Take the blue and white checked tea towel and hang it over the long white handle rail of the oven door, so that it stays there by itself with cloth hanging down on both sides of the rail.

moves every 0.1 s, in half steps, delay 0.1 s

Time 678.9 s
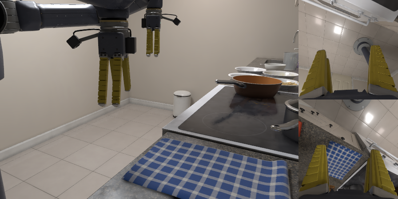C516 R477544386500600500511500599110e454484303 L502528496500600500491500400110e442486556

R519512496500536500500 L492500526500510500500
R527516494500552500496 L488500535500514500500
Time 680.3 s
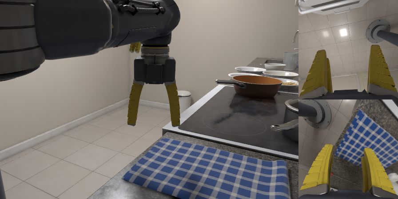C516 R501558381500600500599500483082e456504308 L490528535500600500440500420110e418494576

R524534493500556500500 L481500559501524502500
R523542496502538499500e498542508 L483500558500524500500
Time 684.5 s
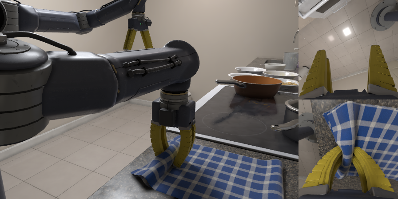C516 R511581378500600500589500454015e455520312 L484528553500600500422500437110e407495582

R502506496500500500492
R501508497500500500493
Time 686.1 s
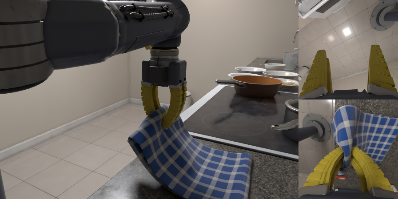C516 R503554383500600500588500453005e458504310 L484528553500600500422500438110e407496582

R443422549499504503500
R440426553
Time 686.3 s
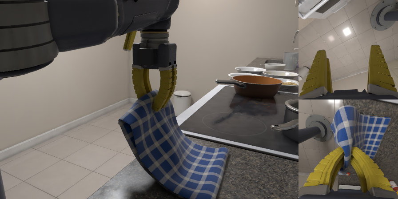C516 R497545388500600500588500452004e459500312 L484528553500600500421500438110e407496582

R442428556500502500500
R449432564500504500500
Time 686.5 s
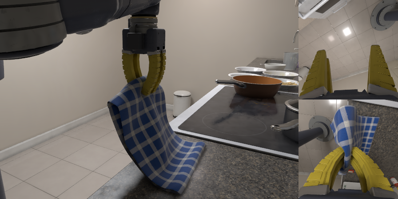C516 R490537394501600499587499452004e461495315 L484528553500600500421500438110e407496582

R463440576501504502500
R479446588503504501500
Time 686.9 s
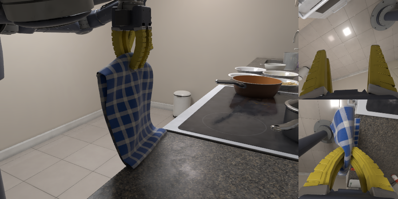C516 R486526412501600501586500449004e466489330 L484528553500600500421500438110e407496582

R538494598509504495500
R548502597509502495500
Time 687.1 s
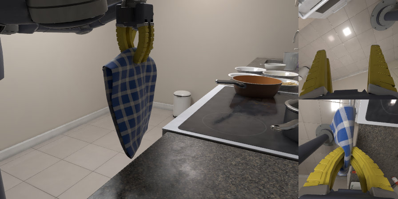C516 R489525422502600504585500448004e469490339 L484528553500600500421500438110e407496582

R555508593509502495500
R557510592508504493500
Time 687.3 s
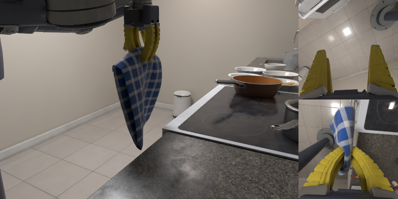C516 R495526432503600506585500447004e470490349 L484528553500600500421500438110e407496582

R557510592508504493500
R557510592509502492500e502516589
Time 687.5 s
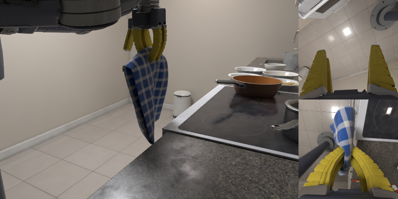C516 R501527442505600508584500446004e471490358 L484528553500600500421500438110e407496582

R557510592509502492500
R557512592509504492500
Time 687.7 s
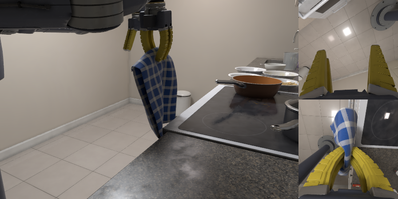C516 R507528452507599511584500445004e471492368 L484528553500600500421500438110e407496582

R559514591508504493500
R561518590508504493500
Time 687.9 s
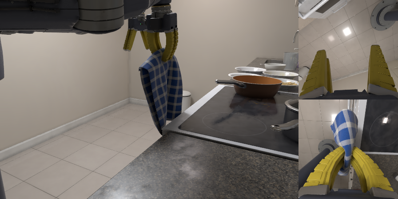C516 R513529462508599514583501444004e470492379 L484528553500600500421500438110e407496582

R562522584509502492500
R559524575509502492500
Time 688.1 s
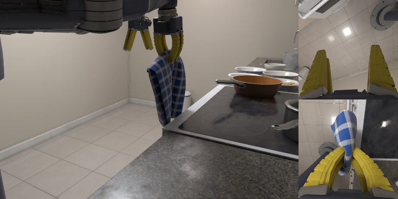C516 R519532471510598516583501444004e468492390 L484528553500600500421500438110e407496582

R547522558507504492500
R534516540
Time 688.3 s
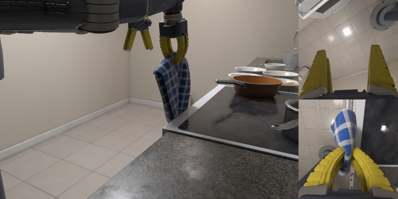C516 R524534477511598518582501443004e465492400 L484528553500600500421500438110e407496582

R521508520
hold
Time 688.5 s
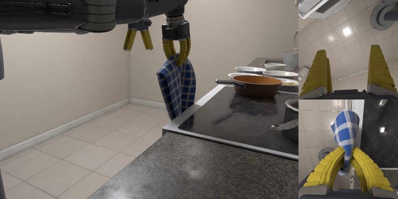C516 R526535480512597519582501442004e463491405 L484528553500600500421500438110e407496582

L500500500
hold
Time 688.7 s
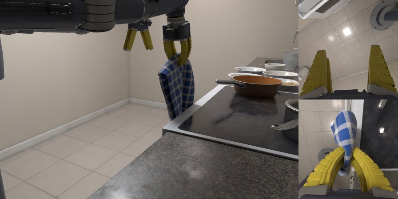C516 R527535480513597519582500442004e463491404 L484528553500600500421500438110e407496582

R500500500502500499500
hold
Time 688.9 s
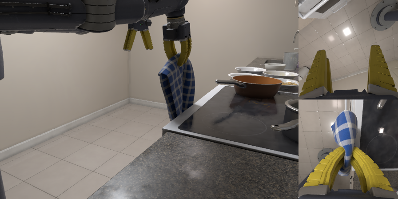C516 R526535480514597519582500442004e463491404 L484528553500600500421500438110e407496582

R502500499
hold
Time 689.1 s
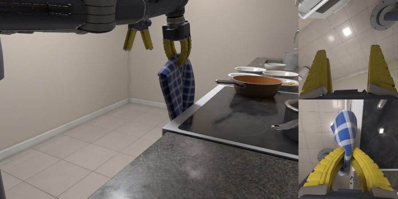C516 R527535480514597519582500442004e463492404 L484528553500600500421500438110e407496582

hold
hold
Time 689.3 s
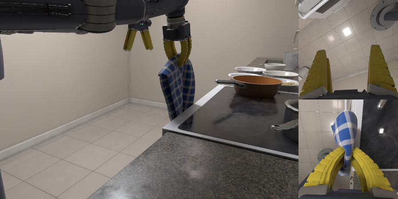C516 R527535480514597520582500442004e463492404 L484528553500600500421500438110e407496582

hold
hold
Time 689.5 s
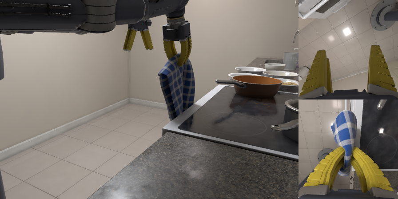C516 R527535480514597520582500442004e463492404 L484528553500600500421500438110e407496582

hold
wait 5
R502520499
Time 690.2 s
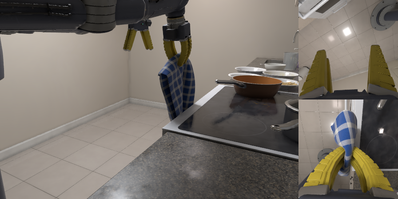C516 R527535480514597520582500442004e463492404 L484528553500600500421500438110e407496582

R507542496
R514558492502500499500
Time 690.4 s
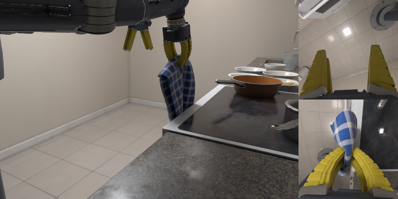C516 R527540480514597519582500442004e463494404 L484528553500600500421500438110e407496582

R521562488503500498500
R530560483
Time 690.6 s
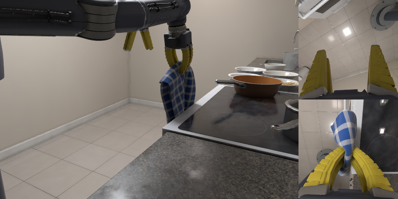C516 R529546478514597521582500442004e464498403 L484528553500600500421500438110e407496582

R536554479
R536546482501500497500
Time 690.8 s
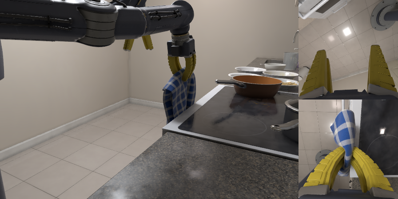C516 R533552476514597521582501443004e463500404 L484528553500600500421500438110e407496582

R530536483502500496500
R517518490
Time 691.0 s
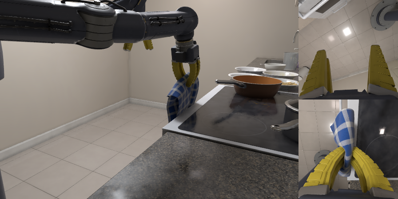C516 R536556474515596522582500443004e462502405 L484528553500600500421500438110e407496582

R507506496
hold
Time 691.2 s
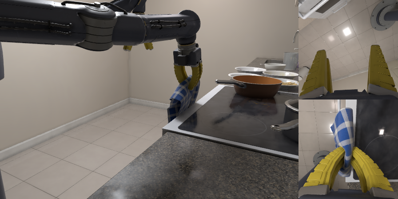C516 R537557474515596522582500443004e462502405 L484528553500600500421500438110e407496582

hold
hold
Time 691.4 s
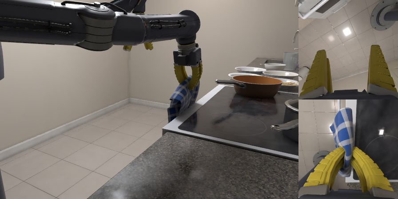C516 R537557474515596522582500443004e462502405 L484528553500600500421500438110e407496582

hold
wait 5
R489486509
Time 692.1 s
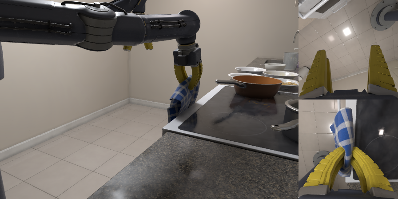C516 R537557474515596522582500443004e462502405 L484528553500600500421500438110e407496582

R477470516499500498500
R465454523498500497500
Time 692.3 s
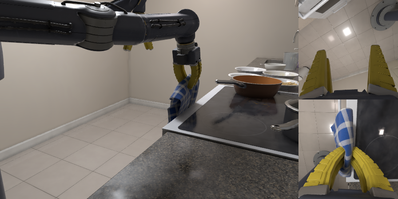C516 R535554476516596522582499443004e463502404 L484528553500600500421500438110e407496582

R456448528496500498500
R446452535
